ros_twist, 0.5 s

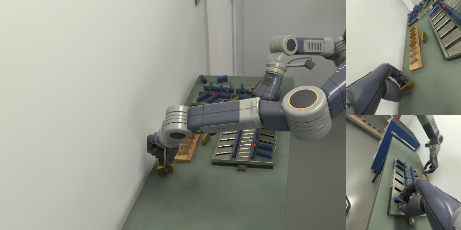R 403 -29 38, 3 7 -100, 35 93 8, 5, tips 15 36 124, 24 56 125, 6 57 125, -10 43 56, -22 42 51. L 665 257 25, 19 1 -98, -45 89 -8, 7, tips 15 -35 125, 24 -56 126, 6 -57 126, -10 -40 66, -21 -39 60. Base. Camera 305 1344 759, 26 -85 -45, -97 -25 -8

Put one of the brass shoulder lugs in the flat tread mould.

right_twist: {linear: {x: 0.001, y: -0.001, z: -0.002}, angular: {x: 0.00, y: 0.00, z: 0.00}}
right_gripper: {position: 0.000}
right_thumb: {thumb_x: 0.000, thumb_y: 0.000, thumb_z: 0.000}
right_index: {index_x: 0.000, index_y: 0.000, index_z: 0.000}
right_middle: {middle_x: 0.000, middle_y: 0.000, middle_z: 0.000}
right_ring: {ring_x: 0.000, ring_y: 0.000, ring_z: 0.000}
right_little: {little_x: 0.000, little_y: 0.000, little_z: 0.000}
left_twist: {linear: {x: -0.001, y: 0.002, z: 0.052}, angular: {x: 0.00, y: 0.00, z: 0.00}}
left_gripper: {position: 0.000}
left_thumb: {thumb_x: 0.002, thumb_y: -0.017, thumb_z: -0.007}
left_index: {index_x: 0.000, index_y: 0.007, index_z: -0.002}
left_middle: {middle_x: -0.002, middle_y: 0.008, middle_z: -0.004}
left_ring: {ring_x: 0.000, ring_y: 0.000, ring_z: -0.008}
left_little: {little_x: 0.002, little_y: -0.003, little_z: -0.010}
cmd_vel: {linear: {x: 0.000, y: 0.000}, angular: {z: 0.000}}
